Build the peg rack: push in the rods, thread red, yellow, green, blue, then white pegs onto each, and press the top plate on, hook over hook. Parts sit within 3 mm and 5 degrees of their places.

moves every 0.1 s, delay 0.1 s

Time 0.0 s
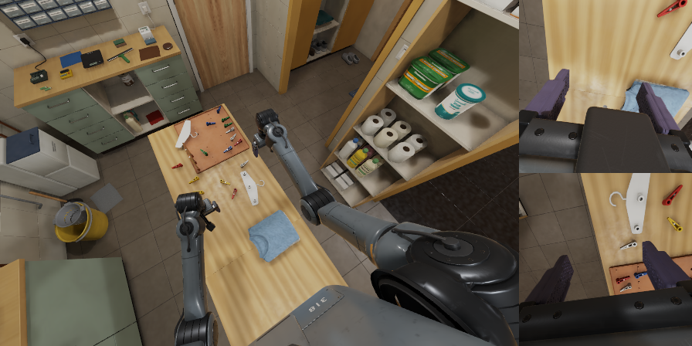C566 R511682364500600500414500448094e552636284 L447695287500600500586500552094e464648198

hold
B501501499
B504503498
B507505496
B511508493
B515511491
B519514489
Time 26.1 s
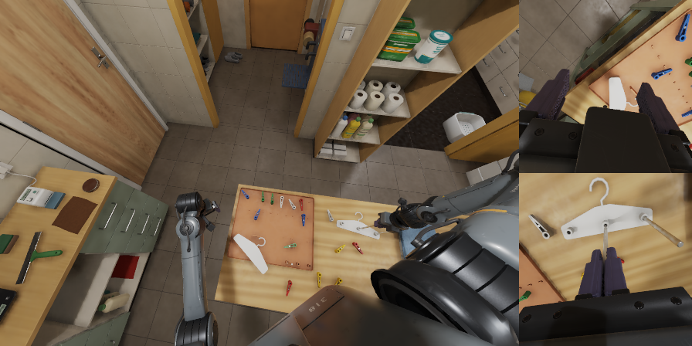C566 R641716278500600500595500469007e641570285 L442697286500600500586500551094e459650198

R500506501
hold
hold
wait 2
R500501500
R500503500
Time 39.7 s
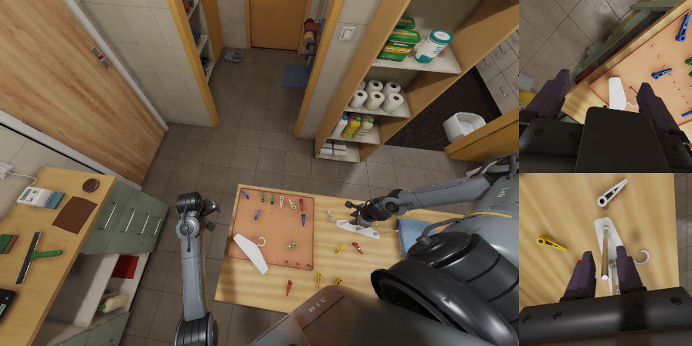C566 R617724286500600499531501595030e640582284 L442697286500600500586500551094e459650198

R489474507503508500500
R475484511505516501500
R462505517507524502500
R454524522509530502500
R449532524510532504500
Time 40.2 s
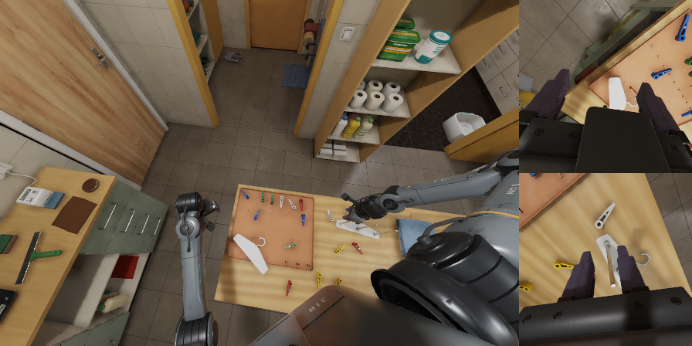C566 R608716291499600507552494585033e640577285 L442697286500600500586500551094e459650198

R450532524511532505500
R451532525511532506500
R450532524510532507500
R451531523510531509500
R454529522510528509500
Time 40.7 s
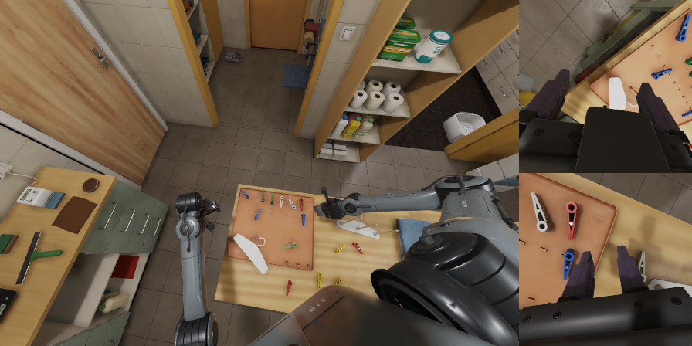C566 R580734304500596526592490537033e631607281 L442697286500600500586500551094e459650198

R464523517508522508500
R475515512506515506500
R489508506503508503500
hold
hold
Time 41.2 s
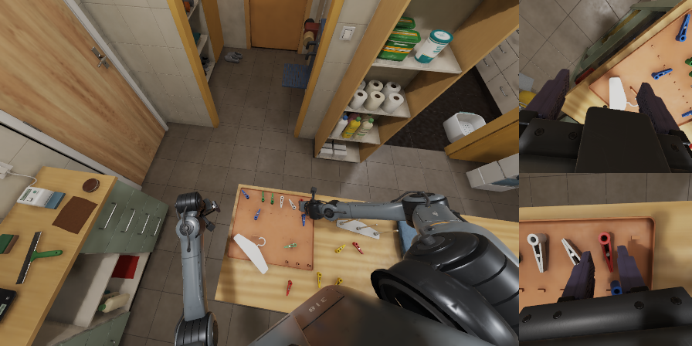C566 R563745312500592538600500500033e620625276 L442697286500600500586500551094e459650198

hold
R500509504500498500500
R500519508500497500500
R499521508500497500500
R499518507
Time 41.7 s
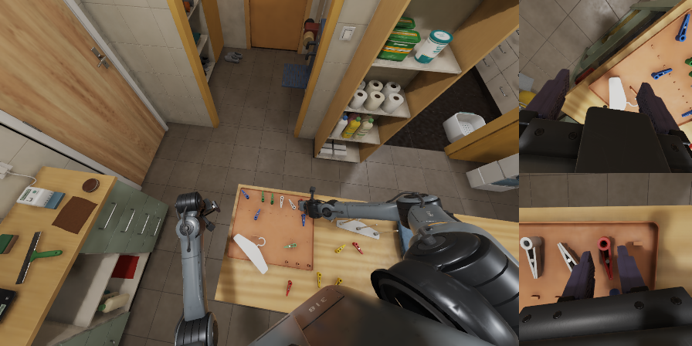C566 R563749314499592538600500503033e617627276 L442697286500600500586500551094e459650198

R500514506
R500511505
R500506502
R500502501
hold
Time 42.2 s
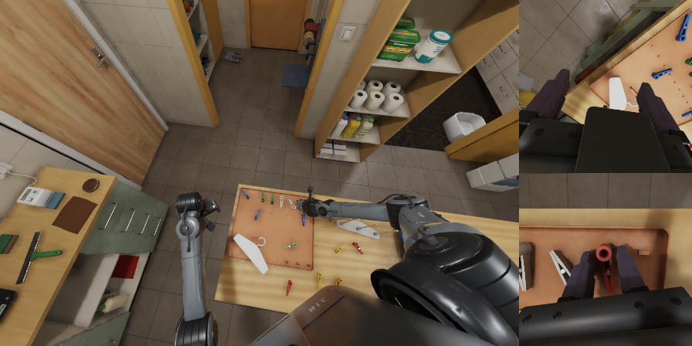C566 R563756317498592538600500504033e612631275 L442697286500600500586500551094e459650198

hold
R500500499500500500476
hold
hold
hold
hold
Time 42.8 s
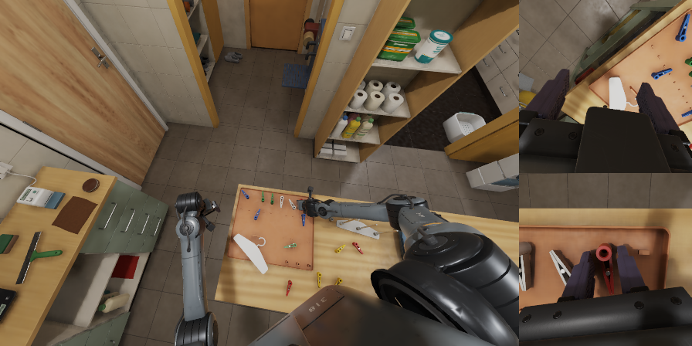C566 R563756317498592538600500504030e612631275 L442697286500600500586500551094e459650198

hold
hold
hold
R502488498
R507476492500501500500
R522473478499503500500
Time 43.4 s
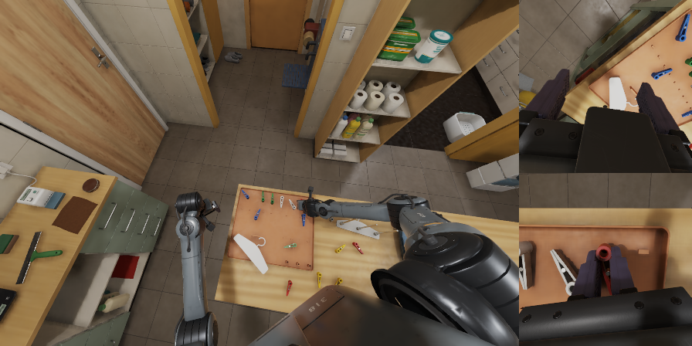C566 R563754317498592538600500504018e613630276 L442697286500600500586500551094e459650198

R532476463499504501500
R538479454498505501500
R540479453498505500500
R540479454498505500500
R541479454498506500500
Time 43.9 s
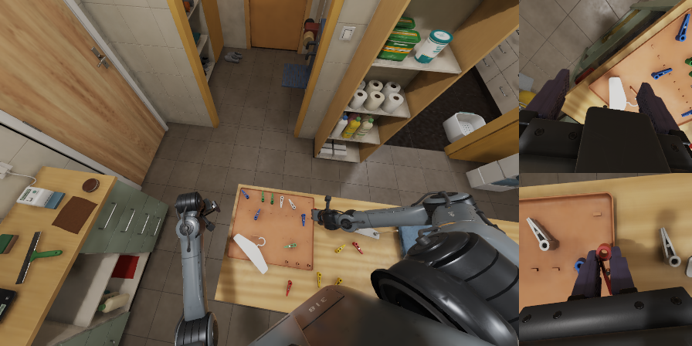C566 R580741297500593536600501497018e630615273 L442697286500600500586500551094e459650198

R543479456499506500500
R546479460499505500500
R552478468498506500500
R556477478498506501500
R558478487498505501500
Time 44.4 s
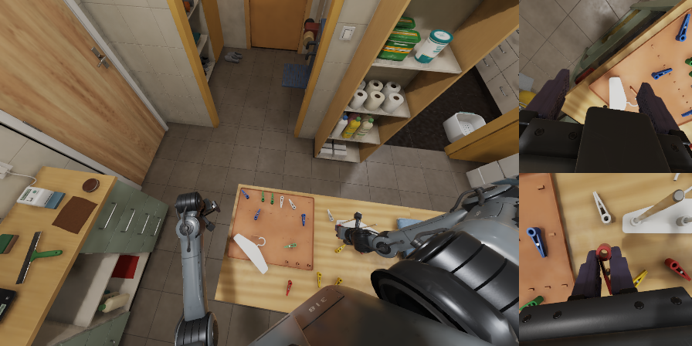C566 R604729275504595532599501486018e641598272 L442697286500600500586500551094e459650198

R560479492498505500500
R560479495499506499500
R560479495499506500500
R559480496498505500500
R557480496498504500500
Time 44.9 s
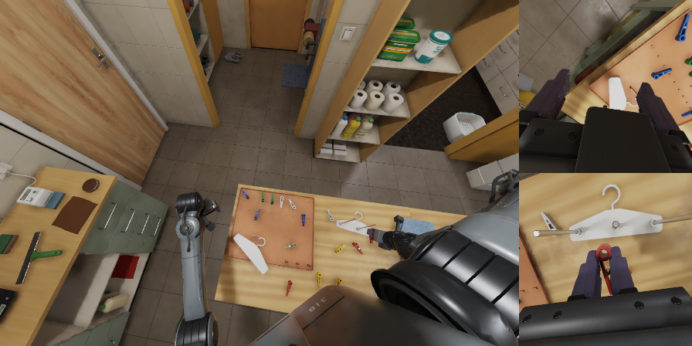C566 R637717270506596529597501475018e644580278 L442697286500600500586500551094e459650198

R545484497499504500500
R530490497500503499500
R515495499
hold
hold
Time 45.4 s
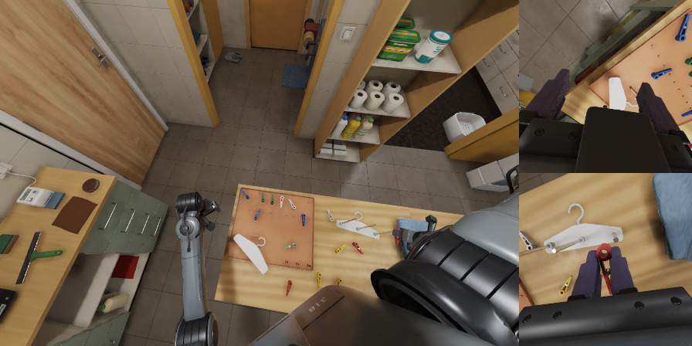C566 R658710268509596527595500470018e643574280 L442697286500600500586500551094e459650198

hold
hold
R508502502
R516503503499501500500
R512504502
R504505501
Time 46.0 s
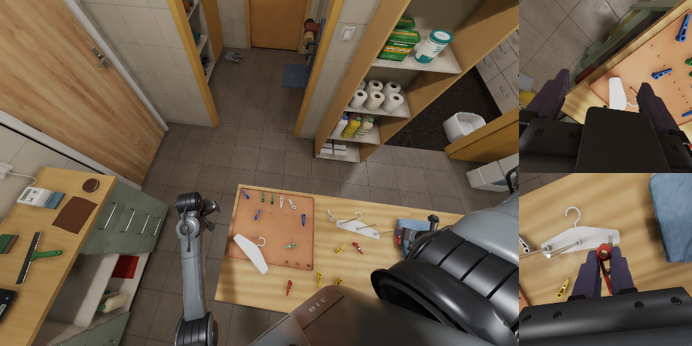C566 R662710269509596526595500469018e643575280 L442697286500600500586500551094e459650198

R500508500
R500511500
R500521500
R500531500
R499541500
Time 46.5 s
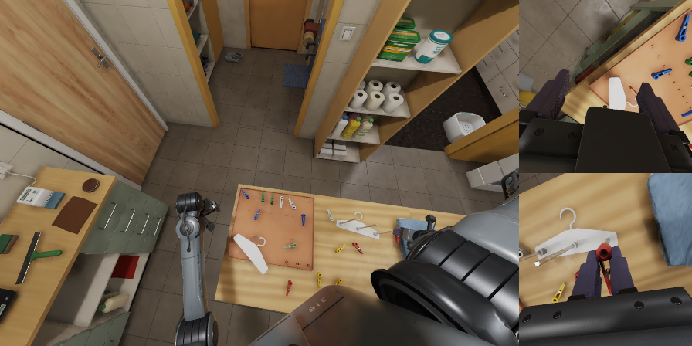C566 R663717269509596526595500469018e644580277 L442697286500600500586500551094e459650198

R500547500
R500549499
R500547500
R499541500
R500532500
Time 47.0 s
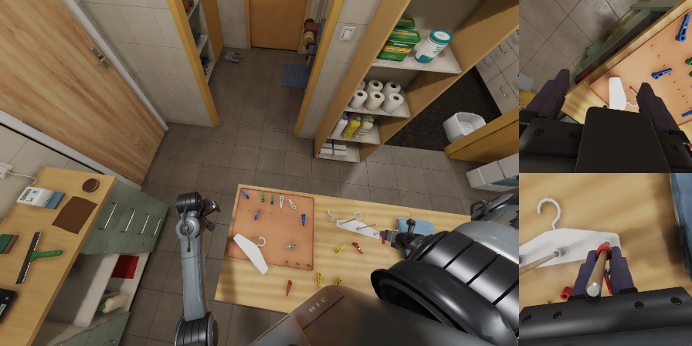C566 R663742269509596526595500469018e642602264 L442697286500600500586500551094e459650198

R500518500
hold
hold
R500500500
R500500500500500500515
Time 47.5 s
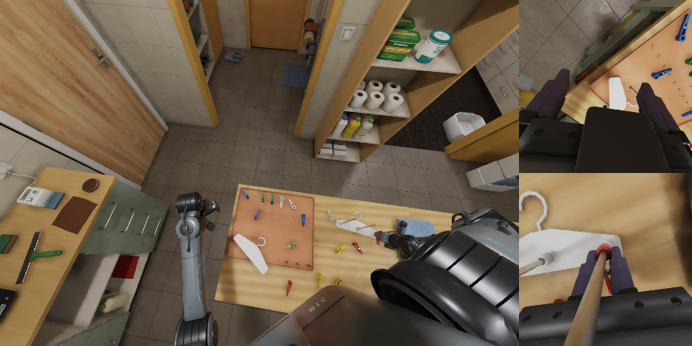C566 R663751269509596526595499469018e639611260 L442697286500600500586500551094e459650198

hold
R500500500
hold
hold
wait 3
R498489495e504490507
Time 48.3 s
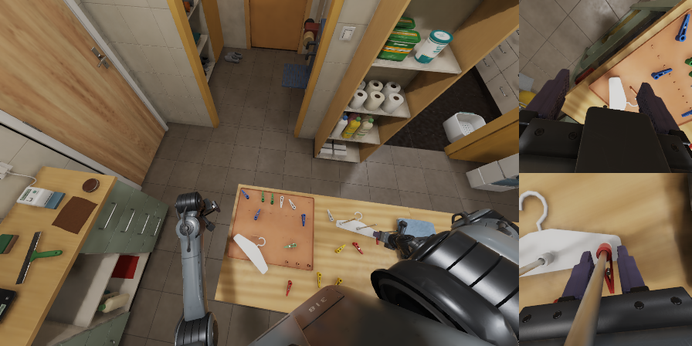C566 R663751269509596526595499469033e639611260 L442697286500600500586500551094e459650198

R495478487e509479511
R484477476501500500500
R469484465
R454493465501500500500
R447499472502501500500
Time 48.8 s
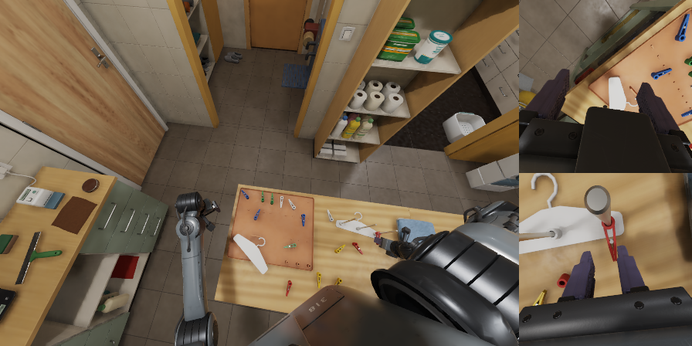C566 R655742259509596527595500469033e642603262 L442697286500600500586500551094e459650198

R443503475
R443503475501500500500
R442503475502500500500
R443503475
R444503475501501499500
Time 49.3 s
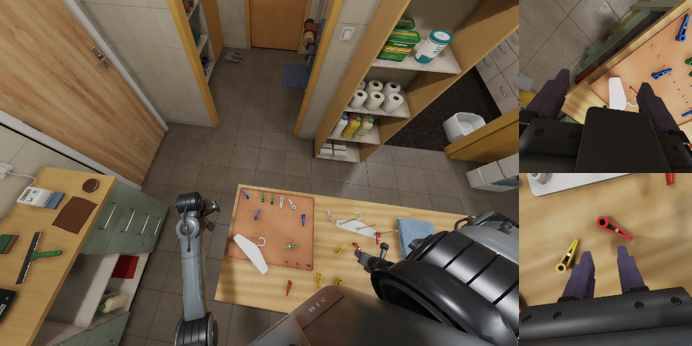C566 R624743245510595529595500468033e640610256 L442697286500600500586500551094e459650198

R444502476502501499500
R443502475e478531477
R444503475502500500500e474532476
R444503476502500500500
R443503474501501499500
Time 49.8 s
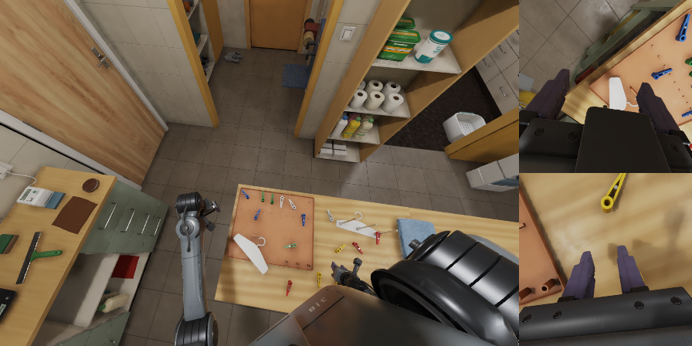C566 R593744231511594532594500467033e629626244 L442697286500600500586500551094e459650198

R443502476502501499500
R443502476
R444502475501500500500
R444503476502500500500
R445503476502501499500
